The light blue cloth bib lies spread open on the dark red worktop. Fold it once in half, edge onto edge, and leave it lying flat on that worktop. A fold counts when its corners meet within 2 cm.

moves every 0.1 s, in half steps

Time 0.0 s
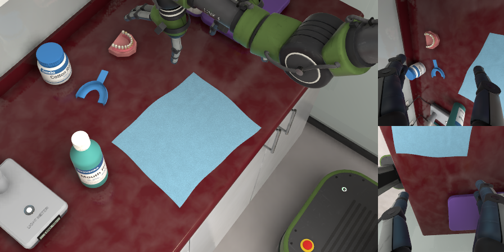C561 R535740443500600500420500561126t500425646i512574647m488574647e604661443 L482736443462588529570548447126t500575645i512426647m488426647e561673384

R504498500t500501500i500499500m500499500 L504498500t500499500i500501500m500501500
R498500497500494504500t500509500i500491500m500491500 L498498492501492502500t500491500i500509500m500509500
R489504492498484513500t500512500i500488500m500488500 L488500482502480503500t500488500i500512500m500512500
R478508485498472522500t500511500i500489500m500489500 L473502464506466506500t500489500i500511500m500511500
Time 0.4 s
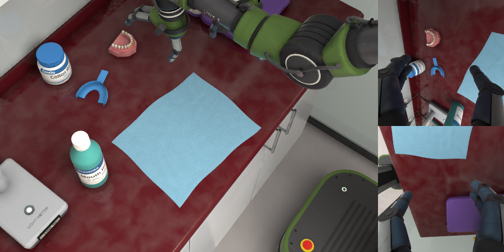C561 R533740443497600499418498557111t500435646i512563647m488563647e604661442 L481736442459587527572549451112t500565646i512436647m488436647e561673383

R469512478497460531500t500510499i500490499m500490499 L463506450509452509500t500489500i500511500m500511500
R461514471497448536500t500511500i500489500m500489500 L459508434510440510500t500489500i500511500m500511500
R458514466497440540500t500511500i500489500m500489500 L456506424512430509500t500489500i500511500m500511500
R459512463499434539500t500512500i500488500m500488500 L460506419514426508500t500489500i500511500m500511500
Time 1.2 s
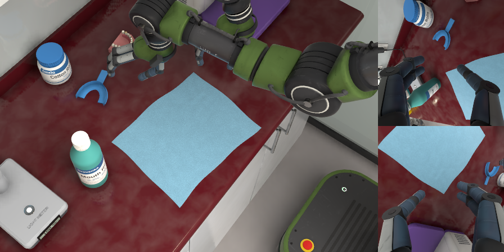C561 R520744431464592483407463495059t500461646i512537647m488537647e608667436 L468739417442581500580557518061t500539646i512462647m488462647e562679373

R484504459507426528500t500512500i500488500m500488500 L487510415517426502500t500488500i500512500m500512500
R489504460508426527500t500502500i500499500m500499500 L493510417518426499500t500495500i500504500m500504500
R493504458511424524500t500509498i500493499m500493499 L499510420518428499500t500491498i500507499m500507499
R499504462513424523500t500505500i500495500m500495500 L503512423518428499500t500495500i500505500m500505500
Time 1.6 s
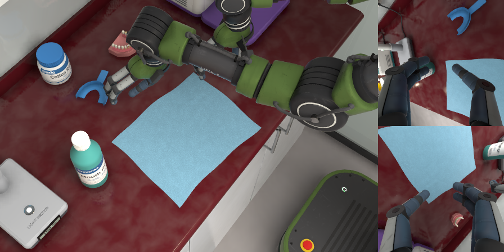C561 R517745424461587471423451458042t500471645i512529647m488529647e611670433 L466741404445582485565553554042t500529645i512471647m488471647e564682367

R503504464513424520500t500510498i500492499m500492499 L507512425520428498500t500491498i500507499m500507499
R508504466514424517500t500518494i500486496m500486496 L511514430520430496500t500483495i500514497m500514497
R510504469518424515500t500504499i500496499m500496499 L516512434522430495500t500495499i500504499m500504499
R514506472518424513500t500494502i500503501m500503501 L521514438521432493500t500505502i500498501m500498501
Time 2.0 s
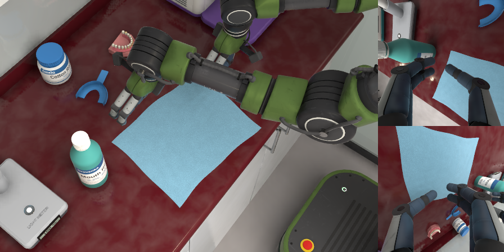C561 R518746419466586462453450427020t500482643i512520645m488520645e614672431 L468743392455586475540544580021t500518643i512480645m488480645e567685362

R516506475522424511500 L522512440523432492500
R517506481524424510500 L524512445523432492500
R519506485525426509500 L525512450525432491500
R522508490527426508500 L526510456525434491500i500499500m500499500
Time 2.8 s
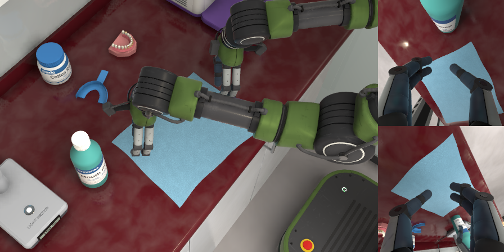C561 R524749416490595472529475407035t500473645i512525646m488525646e619677426 L476748378485597479475517595035t500526646i512475647m488475647e573689354

R517500511537430500500 L528504476530438488500
R514498513538434499500 L525502479531440490500
R511498517537438497500 L524500485529446491500
R509494516533448498500 L521498488525454491500
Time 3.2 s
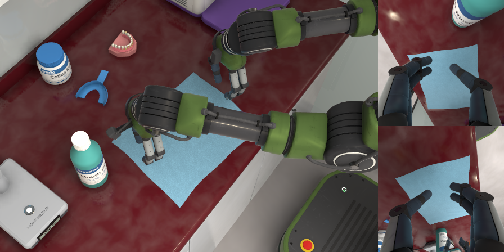C561 R526749418498599490560493421035t500473645i512525647m488525646e622679424 L480748375496600492446505584035t500526646i512475647m488475647e577691351

R507492512527458499500 L517498493520464491500
R505494509518472499500 L510498494515474494500
hold
L504498500
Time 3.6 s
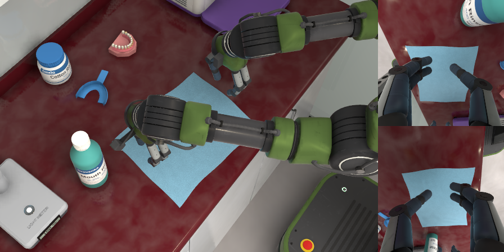C561 R526748420500600500572500431035t500473645i512525646m488525646e624680423 L481748374500600500435500576035t500526646i512475647m488475647e579692349

R504498503
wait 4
L504496500
R504496500
R507496501 L507496501
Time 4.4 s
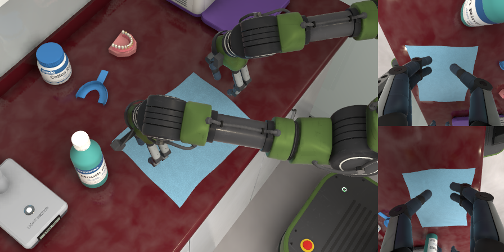C561 R526748420500600500572500431035t500473645i512525646m488525646e624680423 L481748374500600500435500576035t500526646i512475647m488475647e579692349

hold
hold
L503496501
hold
hold
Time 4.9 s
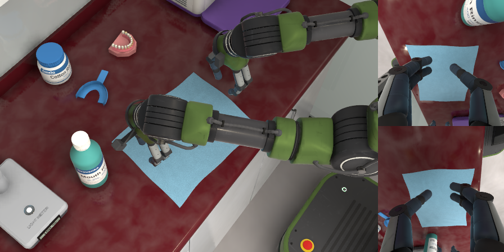C561 R527748420500600500572500431035t500473645i512525646m488525646e624680423 L482748374500600500435500576035t500526646i512475647m488475647e579692349

R502500499 L503500501
R503510501e496508500 L503510501e498510501
R503526501e496526500 L503526501e498528501
R503546501e496542500 L504546500e497544499
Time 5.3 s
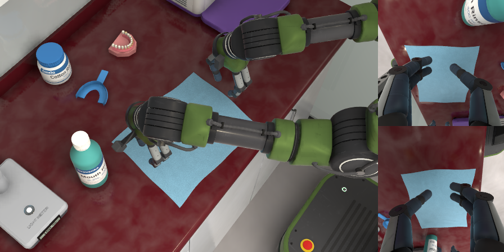C561 R527751420500600500572500431035t500473645i512525646m488525646e624681423 L482751374500600500435500576035t500526646i512475647m488475647e579693349

R503560501e496550500 L503560501e497552499
R503564501e495552498 L502564499e497554499
R503560501e496552500 L502560499e496554500
R503552501e497554499 L502550499e498554501
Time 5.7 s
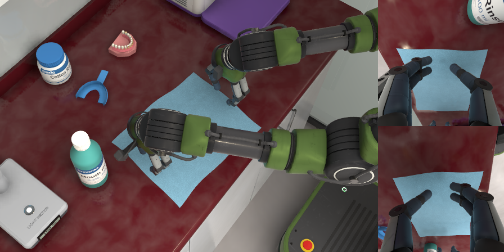C561 R527761420500600500572500431035t500473645i512525646m488525646e624690423 L482761374500600500435500576035t500526646i512475647m488475647e579702349

R503536501e500550500 L503534501e498550501
hold
hold
hold
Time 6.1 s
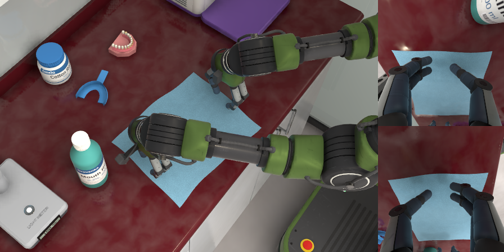C561 R527764420500600500572500431035t500473645i512525646m488525646e624696423 L482764374500600500435500576035t500526646i512475647m488475647e579708349

hold
L503502501
R502510503 L504512503
R501522506 L505522504
R501534506500498500500 L504532507
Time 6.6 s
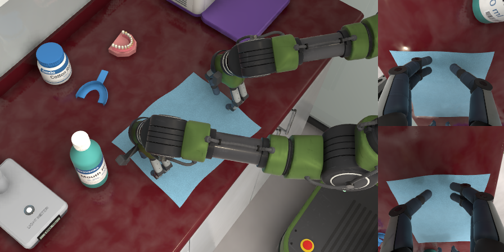C561 R527766420500600500572500431035t500473645i512525646m488525646e624696423 L482767374500600500435500576035t500526646i512475647m488475647e579708349

R501538506 L504538507
R503536505 L503538505
R503532505 L504532503
R504524503 L504524503
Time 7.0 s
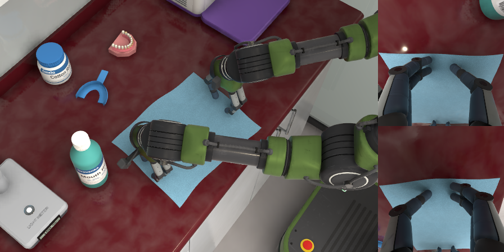C561 R526772421500600500573500431035t500473645i512525646m488525646e622695423 L482772375500600500435500576035t500526646i512475647m488475647e579708350

R503516501 L504516503
R504512500 L505514502t500501500
R504510500 L504510500
R503508501 L504508500
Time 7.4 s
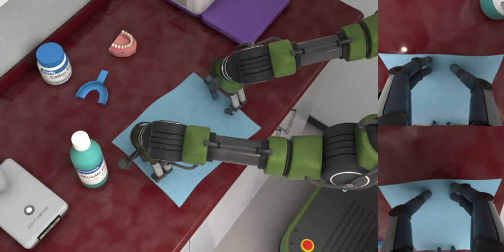C561 R526773421499600500573500431035t500473645i512525646m488525646e621694423 L482773375499600500435500576034t500526645i512475646m488475646e578708350

R503506501
hold
L505506502
Ri500501501 Li500499501
R504504500m500501501 Lm500499501
Lt500502501
Rt500500501
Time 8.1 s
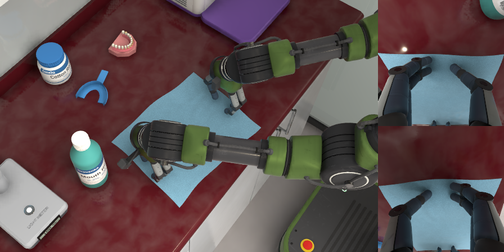C561 R526772421500600500573500431035t500474646i512525647m488525647e622695423 L482773375500600500435500576035t500526646i512475647m488475647e579708350

hold
L504506500
hold
Rt500499500
Rt500505500i500496500m500496500 Lt500496500i500504500m500504500
Rt500506500i500495500m500494500 Lt500495500i500505500m500505500
Ri500495500 L504504500t500495500i500505500m500505500
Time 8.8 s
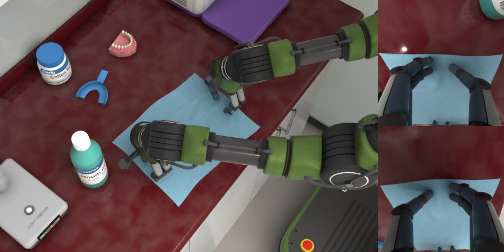C561 R526772421500600500573500431027t500478646i512522647m488522647e622695423 L482773375500600500435500576028t500523646i512478646m488478647e579708350

Rt500506500i500495500m500494500 Lt500495500i500505500m500505500
Rt500505500i500495500m500495500 Lt500495500i500505500m500505500
Rt500505500i500495500m500495500 L504506500t500495500i500505500m500505500
Rt500505500i500495500m500495500 Lt500495500i500505500m500505500
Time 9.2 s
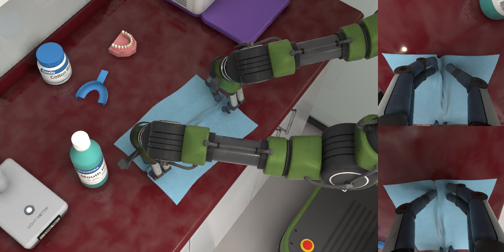C561 R526773421500600500573500431015t500484645i512516646m488516647e622695423 L482773375500600500435500576017t500517645i512484646m488484646e579708350

Rt500505500i500495500m500495500 Lt500495500i500504500m500505500
Rt500505500i500495500m500495500 Lt500496500i500504500m500504500
Rt500505500i500495500m500495500 L504504500t500496500i500504500m500504500
R504506500t500504500i500496500m500495500 Lt500496500i500504500m500504500
